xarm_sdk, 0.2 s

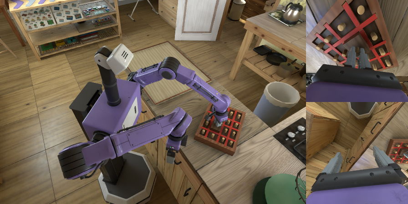R 392 -161 337, 0 0 -100, 0 100 0, 94. L 603 217 101, 14 9 -99, -55 83 0, 14. Base. Camera 424 -542 1067, -20 63 -75, 96 30 0
right.set_servo_cartesian([392.0, -160.7, 336.7, 179.9, 0.0, -180.0])
right.set_gripper_position(850)
left.set_servo_cartesian([603.2, 217.0, 101.2, -180.0, 9.6, -146.6])
left.set_gripper_position(126)
base.move(0.0, 0.0, 0.0)

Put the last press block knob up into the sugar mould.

left.set_servo_cartesian([602.4, 217.3, 94.5, -180.0, 9.6, -146.6])
left.set_gripper_position(83)
